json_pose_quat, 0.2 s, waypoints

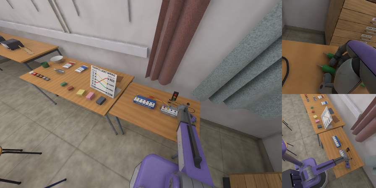R 662 -110 -3, 33 -19 -92, -42 -91 3, 7, tips 17 29 104, 18 66 105, 6 36 87, -8 31 78, -18 32 70. Base. Head 23 49. Camera 28 202 926, 61 26 -75, 39 -92 0
{"arm": {"position": [0.662, -0.110, -0.003], "rotation": [0.058, 0.959, -0.206, 0.187], "gripper": 0.007, "thumb": [0.017, 0.029, 0.104], "index": [0.018, 0.066, 0.105], "middle": [0.006, 0.036, 0.087], "ring": [-0.008, 0.031, 0.078], "little": [-0.018, 0.032, 0.070]}, "base": [0.000, 0.000, 0.000], "head": [0.401, 0.849]}

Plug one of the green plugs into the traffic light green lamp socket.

{"arm": {"gripper": 0.005, "thumb": [0.017, 0.032, 0.104], "index": [0.018, 0.063, 0.104], "ring": [-0.008, 0.031, 0.077], "little": [-0.018, 0.033, 0.070]}, "head": [0.399, 0.849]}
